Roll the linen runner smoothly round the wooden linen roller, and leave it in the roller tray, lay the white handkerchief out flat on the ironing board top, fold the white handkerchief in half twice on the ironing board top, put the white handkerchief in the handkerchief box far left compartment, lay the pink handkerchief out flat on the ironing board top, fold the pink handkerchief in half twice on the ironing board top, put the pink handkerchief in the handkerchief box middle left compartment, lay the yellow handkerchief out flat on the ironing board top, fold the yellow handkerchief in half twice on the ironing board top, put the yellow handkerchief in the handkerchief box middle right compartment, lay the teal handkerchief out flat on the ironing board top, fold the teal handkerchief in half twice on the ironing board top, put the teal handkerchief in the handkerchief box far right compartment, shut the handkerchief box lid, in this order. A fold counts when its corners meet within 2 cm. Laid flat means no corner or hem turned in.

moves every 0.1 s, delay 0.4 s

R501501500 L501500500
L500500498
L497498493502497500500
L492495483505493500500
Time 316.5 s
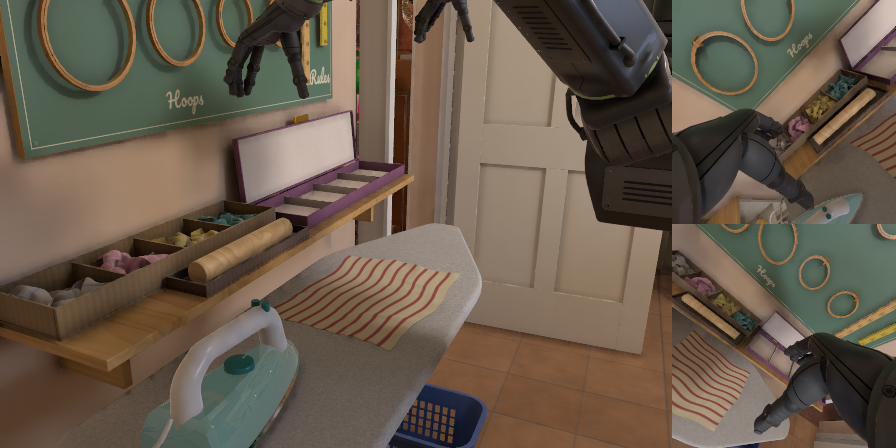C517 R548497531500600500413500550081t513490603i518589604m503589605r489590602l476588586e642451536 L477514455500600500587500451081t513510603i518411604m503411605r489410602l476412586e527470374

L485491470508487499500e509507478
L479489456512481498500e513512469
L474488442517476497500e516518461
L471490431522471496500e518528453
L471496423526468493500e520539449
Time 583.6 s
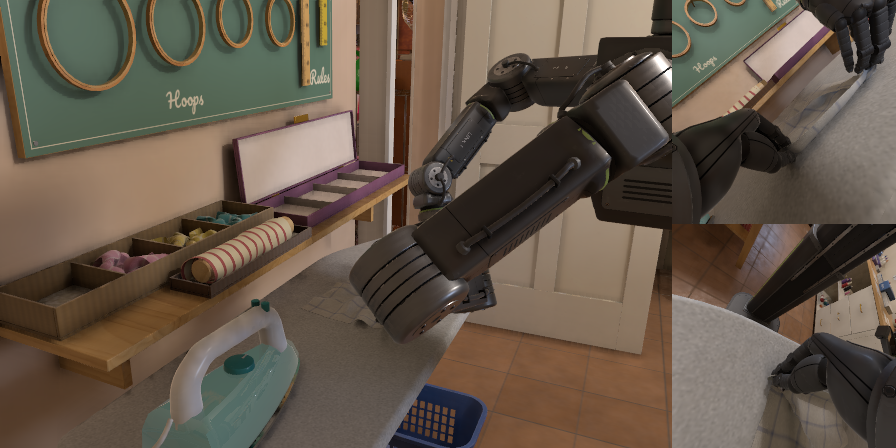C517 R548613519471595509559525423000t513536605i519544606m503542605r490543602l476545592e593520564 L524614480473590533559543431000t514464604i518454606m503458604r489456602l476455592e517557386

R521502503t501497500i501502500m500502500r500504500l500504500e519505509 L510500489t501502500i500497500m500498500r500496500l500495500
R524502504t500493500i500507500m500507500r500508500l501508500e522504510 L510500486t500507500i500492500m500493500r500492500l500492500
R525501504t500498500i500502500m500502500r500503500l501503500e524505510 L510500485t500502500i500498500m500498500r500497500l501497500
R522500504t500493500i500507500m500507500r500508500l501508500e522503509 L508501485t500507500i500493500m500493500r500493500l500493500
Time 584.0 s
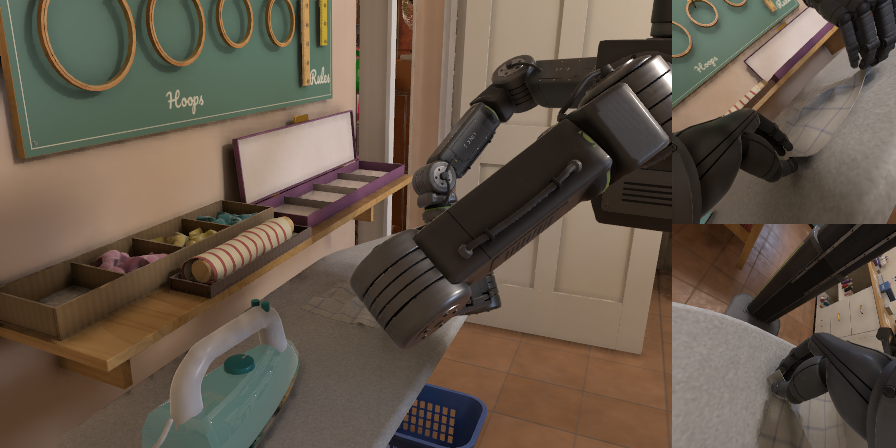C517 R551613520471595509559525423008t512529604i517549605m503550605r490548602l476550592e595521565 L525613478473591533559542431012t512473604i517449605m503448605r489449602l477448592e518558385

R518499504500501500500t500492500i500508500m500508500r500508500l500508500 L506501488t500506500i500495500r500494500l500494500
R512498504499508498500 L503499490498501499500
R506497504497515497500 L500496493496502498500
R503494503496521495500 L499492495495503497500
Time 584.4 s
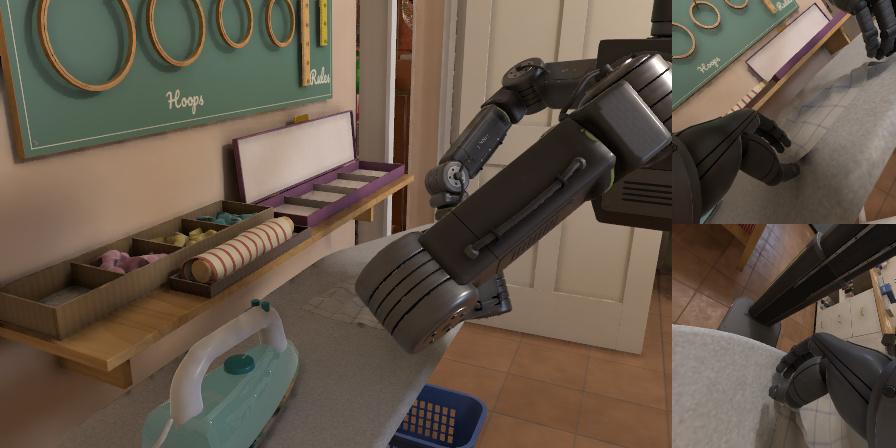C517 R558613521471595509559525423018t512524604i517555605m503555605r490555602l477557592e602522568 L528613474473590533559543431023t512478604i517443605m503443605r489442602l477441592e519557382

R501491503495524495500 L499489496495503496500
R500486503495525495500 L499486497495503496500
R498482503495526495500 L499483497495503496500
R497479503495525495500 L498480497495503496500e491479497
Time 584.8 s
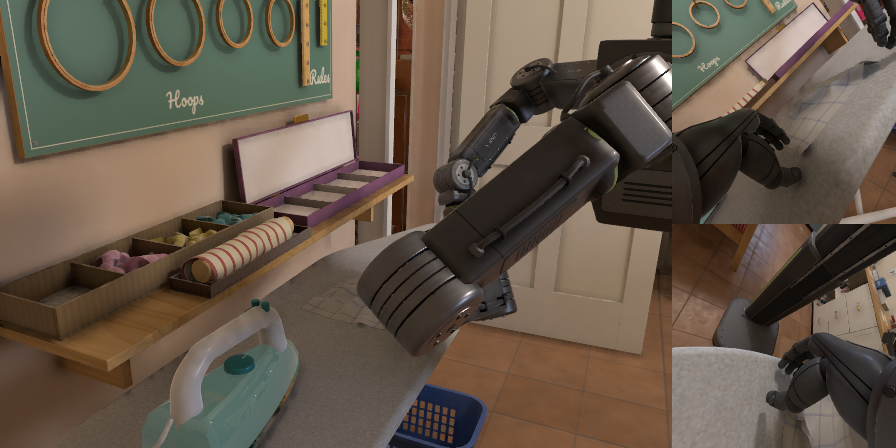C517 R561612523474596510550522416034t512516604i517562605m503563605r490563602l477564592e608522571 L529612471475592531558540429034t512484604i517438605m503438605r489437602l477435592e518555379

R495478504495525495500 L498477496494503496500
R493477505495525494500 L497474497494503496500
R492477505495524495500 L498475497494503496500
R493482504496518496500 L499481498
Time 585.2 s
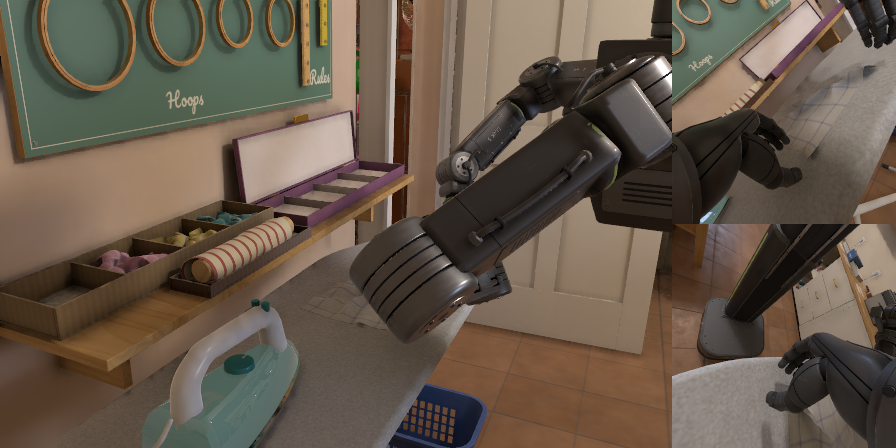C517 R561608524481598511530516406034t512516604i517563605m503563605r490563602l477564592e612522572 L528608470479594527558534426034t512484604i517438605m503438605r489437602l477435592e517552378

L500489498498502499500
hold
R500499500
hold
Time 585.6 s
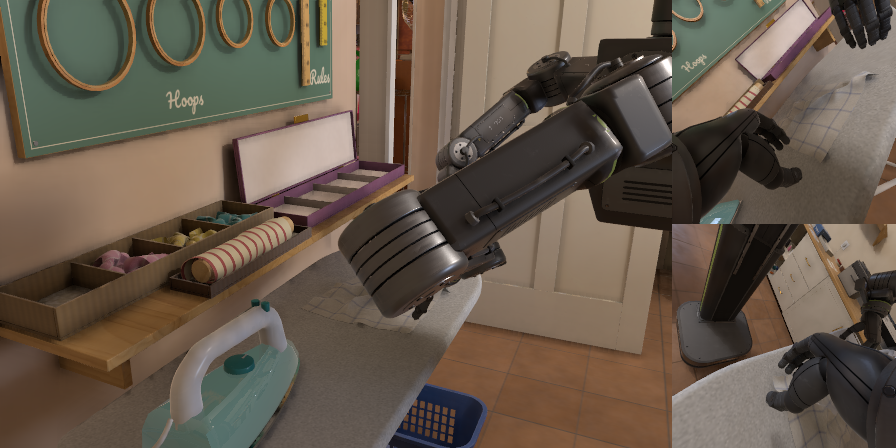C517 R559601525490599509506510401034t512516604i517563605m503563605r490563602l477564592e616519573 L527601469484596521557527422034t512484604i517438605m503438605r489437602l477435592e514545377

hold
R493501494499497499500t500498500i500502500m500502500r500502500l500502500
R485503489498494498500t500497500i500503500m500503500r500503500l500503500
R479505484497492497500t500496500i500504500m500504500r500504500l500504500
R477506483496491497500m500502500
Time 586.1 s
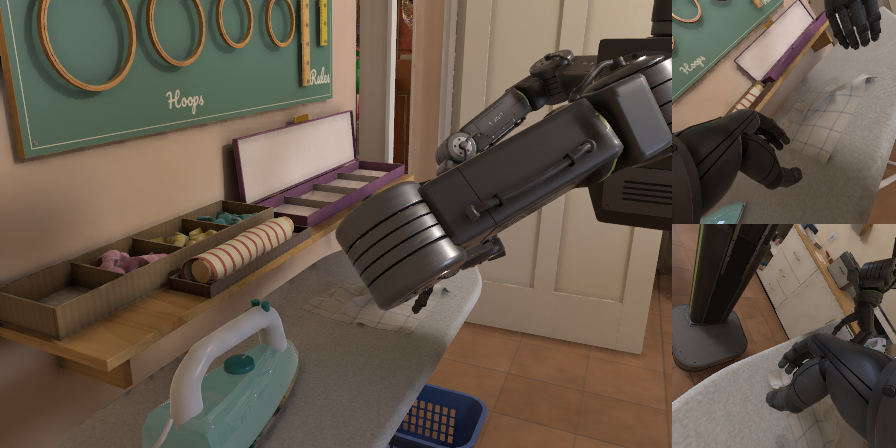C517 R559599526492599508499508400034t512516604i517563605m503563605r490563602l477564592e618518573 L527599469485597521556526421034t512484604i517438605m503438605r489437602l477435592e514543376

R478507483496490497500t500496500i500504500m500504500r500504500l500504500
R479507484496490497500i500502500m500502500r500502500l500502500
R480510485496490497500t500495500i500504500m500504500r500505500l500503500
R481513486496490496500t500498500i500502500m500502500r500502500
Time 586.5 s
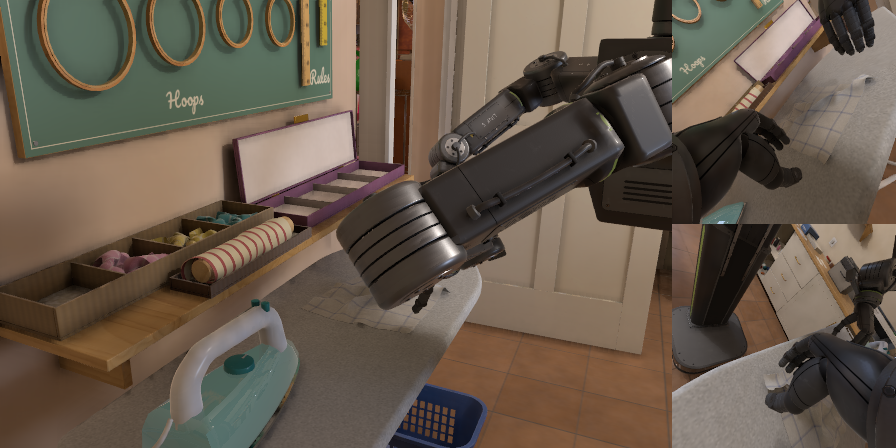C517 R555600523493600506504507400039t512514604i517565605m503566605r489566602l477567592e612519572 L527599469485597521556526421034t512484604i517438605m503438605r489437602l477435592e514543376

R483515488496490497500t501495500i500505500m500505500r500505500l500504500
R486516489496491497500 L501501500
R489517491497493498500
R491519492t500499500l500501500
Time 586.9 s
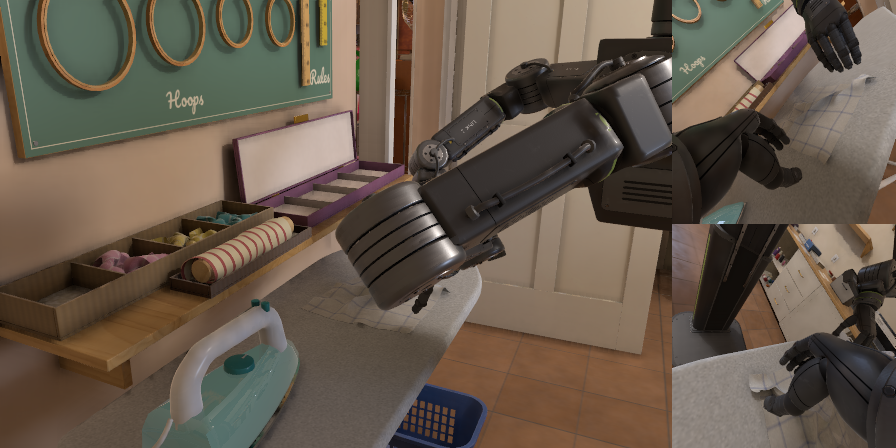C517 R548602518497600502515502401047t512510604i517569605m503569605r489569602l477571592e602523568 L527599469485597521556526421034t512484604i517438605m503438605r489437602l477435592e514543376

R492524493
R492526494
R495522495
R497513497
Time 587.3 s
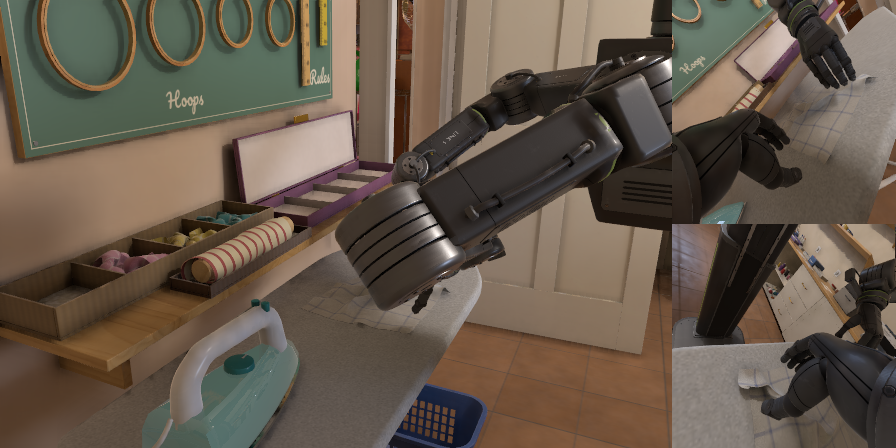C517 R544606515501600497524497403056t513505604i518573605m503573605r489574602l476575592e594528564 L527599469485597521556526421034t512484604i517438605m503438605r489437602l477435592e514543376

hold
hold
hold
hold
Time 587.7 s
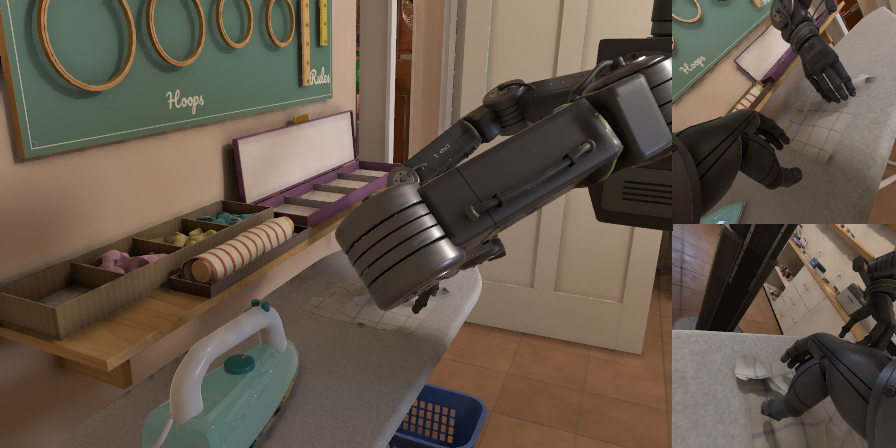C517 R541613513501600496526496404056t513505604i518574605m503574605r489574602l476575592e590533560 L527599469485597521556526421034t512484604i517438605m503438605r489437602l477435592e514543376

R501502500
R501503500
R501504500
R501504499
R501504499
R501504499t500498500i500502500m500502500r500502500l500502499
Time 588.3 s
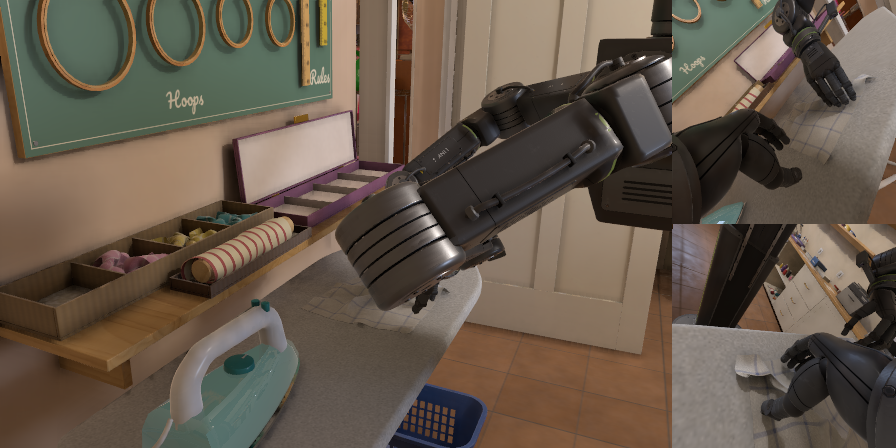C517 R540615513501600497526496404056t513505604i518574605m503574605r489574602l476575592e589534560 L527599469485597521556526421034t512484604i517438605m503438605r489437602l477435592e514543376

R501505500
R500505502
R500505503t500496500i500503500m500503500r500503500l500504499
R500504504i500502500m500501500r500501500l500504499
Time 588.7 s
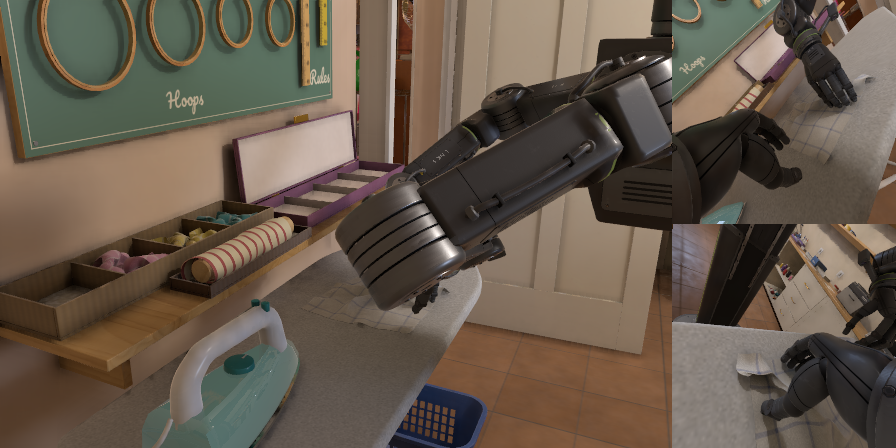C517 R540616513501600497526496403056t513505604i518574605m503574605r489574602l476576592e589534559 L527599469485597521556526421034t512484604i517438605m503438605r489437602l477435592e514543376

R500503504t499492500i500504500m500504500r500504500l500506498
R500503505t499493500i500501500m500501500r500501500l500502499
R500504505t499487499i500504500m500504500r500504500l500504498
R500504505t499490499i500501500m500501500r500501500l500501499
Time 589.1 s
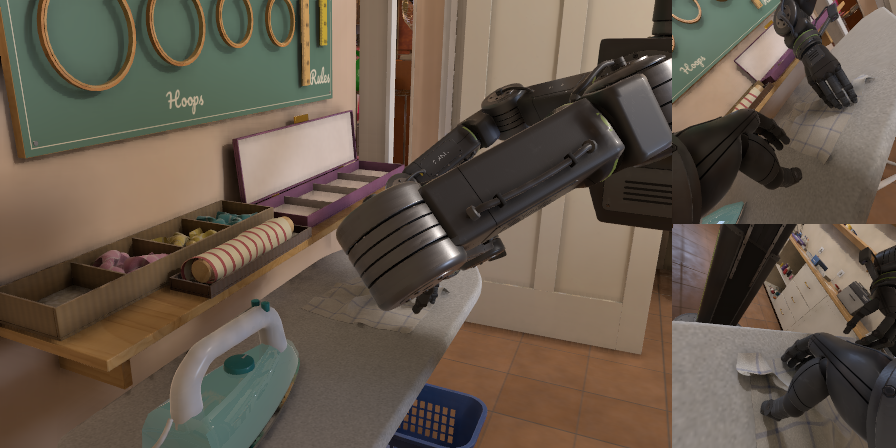C517 R540616513501600497526497403058t513505604i518576605m503576605r489576602l477575592e589534559 L528599469485597521556526421034t512484604i517438605m503438605r489437602l477435592e514543376

R500503504t500486498i500505500m500505500r500505500l499506498
R500503504i500502500m501503500r500503500l499504498
R500503504t501489497i500505500m501505500r500505500l499506497
R500503504t501493497
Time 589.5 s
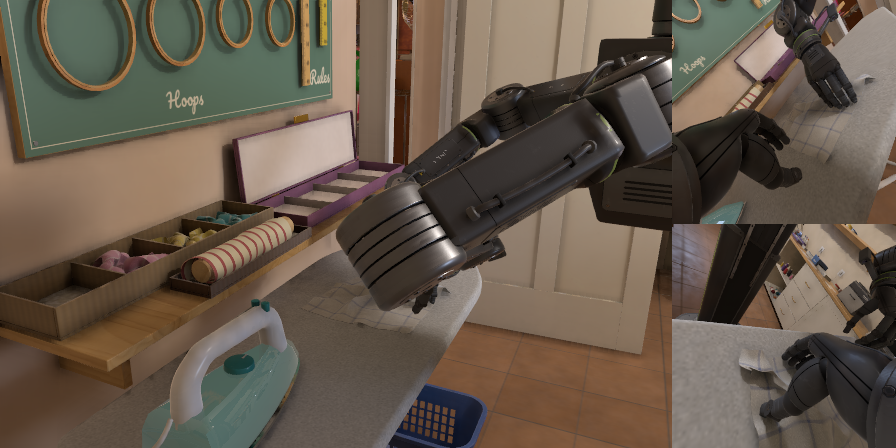C517 R540616514501600497526497403064t513502605i518579605m503579605r489579603l477578590e589534559 L527599469485597521556526421034t512484604i517438605m503438605r489437602l477435592e514543376

R500502504t501494497i500504500m500505500r500504500l499506497
R500502503m500505500
R500502502t500499499
Rt500505502m500503500
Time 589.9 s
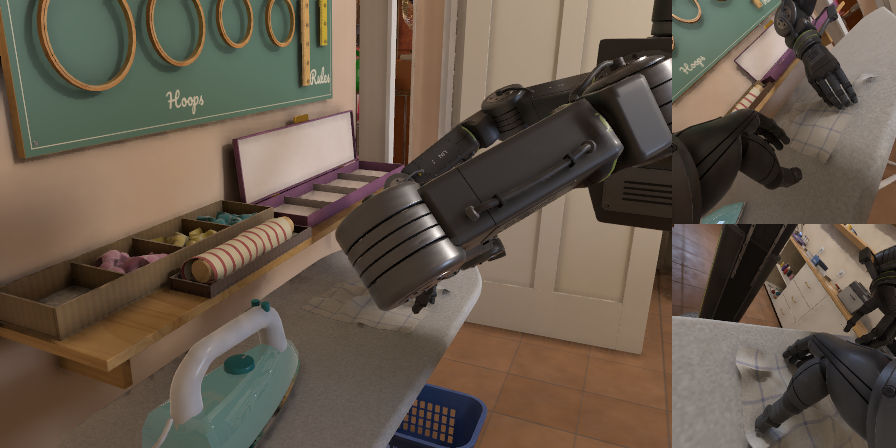C517 R540616515501600497526497404081t512490603i518584605m503583605r489584603l477581589e589535559 L527599469485597521556526421034t512484604i517438605m503438605r489437602l477435592e514543376

Rt501506503l500502499
Rt500506503
Rt500506502
Rt499506502
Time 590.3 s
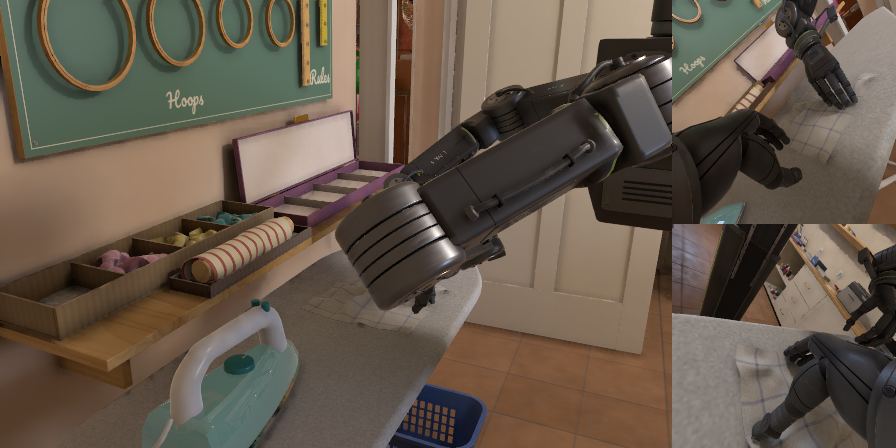C517 R539617516501600496526496403081t513484600i518588605m503588605r489588603l476585587e589535559 L527599469485597521556526421034t512484604i517438605m503438605r489437602l477435592e514543376

R501501500t499508502i500499500m500499500r500499499l500499500 L500500500i500499500m500499500
R501494500t499508502 L498497501
R501486501i500498500m500498500r500499500l500499501 L495494503t500501500m500499500r500499500l500499500
R501480502t500504501m500497500 L492492505
